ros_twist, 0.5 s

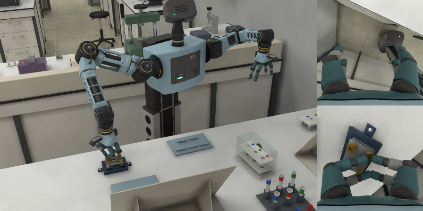R 197 -520 48, -1 3 -100, -99 -15 0, 5, tips 19 -11 109, 19 10 109, -19 6 107, -19 -5 107. L 278 403 211, 0 0 -100, 0 -100 0, 112, tips 19 66 131, 19 -66 131, -19 -66 131, -19 66 131. Base. Camera 1361 -1053 988, -72 50 -48, 59 81 -4

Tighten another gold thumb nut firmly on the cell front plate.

right_twist: {linear: {x: 0.011, y: -0.001, z: 0.000}, angular: {x: 0.00, y: 0.00, z: -0.55}}
right_gripper: {position: 0.000}
right_thumb: {thumb_x: 0.000, thumb_y: 0.003, thumb_z: -0.003}
right_index: {index_x: 0.000, index_y: -0.007, index_z: -0.007}
right_middle: {middle_x: 0.000, middle_y: -0.006, middle_z: -0.005}
right_ring: {ring_x: 0.000, ring_y: 0.004, ring_z: -0.004}
left_twist: {linear: {x: 0.000, y: 0.000, z: 0.000}, angular: {x: 0.00, y: 0.00, z: 0.00}}
left_gripper: {position: 0.112}
left_thumb: {thumb_x: 0.000, thumb_y: 0.000, thumb_z: 0.000}
left_index: {index_x: 0.000, index_y: 0.000, index_z: 0.000}
left_middle: {middle_x: 0.000, middle_y: 0.000, middle_z: 0.000}
left_ring: {ring_x: 0.000, ring_y: 0.000, ring_z: 0.000}
cmd_vel: {linear: {x: 0.000, y: 0.000}, angular: {z: 0.000}}
